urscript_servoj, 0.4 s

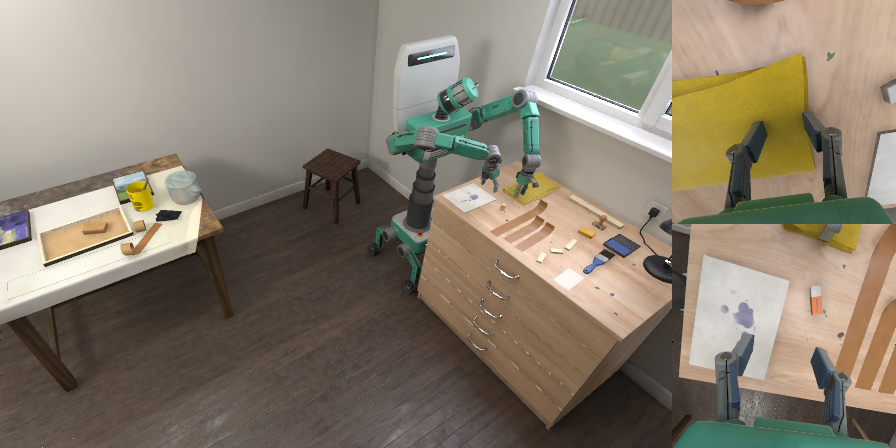R joints 127 15 59 91 -44 -61 -36, 499 -24 1043, -2 26 -97, 100 6 -1, 70. L joints 135 7 19 97 -28 -44 31, 531 215 924, 0 0 -100, 3 -100 0, 46. Torso joints 280. Base. Camera 1620 -1611 2310, -65 38 -66, 50 87 1
servoj([2.2117, 0.2583, 1.0384, 1.5916, -0.7690, -1.0609, -0.6237]) # right
rq_move(101) # right
servoj([2.3530, 0.1301, 0.3352, 1.6911, -0.4836, -0.7667, 0.5467]) # left
rq_move(153) # left
set_torso([0.280])
set_base([0.000, 0.000, 0.0000])

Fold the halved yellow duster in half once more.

servoj([2.3426, 0.1267, 0.3323, 1.6902, -0.4850, -0.7562, 0.5479]) # left
set_base([0.000, 0.000, 0.0001])
